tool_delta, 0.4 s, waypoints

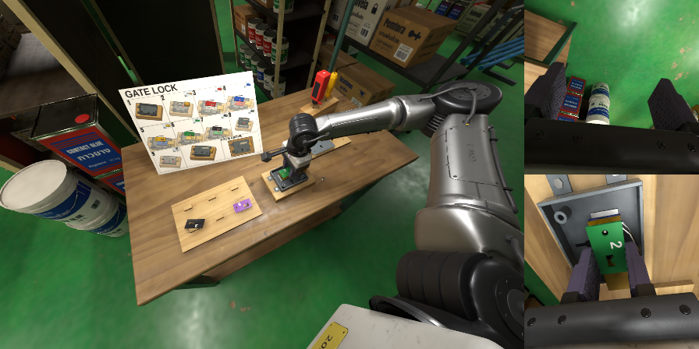R 102 513 344, -5 100 -3, -45 0 89, 31. L -328 138 -487, 0 100 0, -77 0 -64, 94. Base. Head -39 58. Camera 582, 0 85 53, 100 0 0

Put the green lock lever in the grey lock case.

R499501509500500500487 L500500500 B500500500
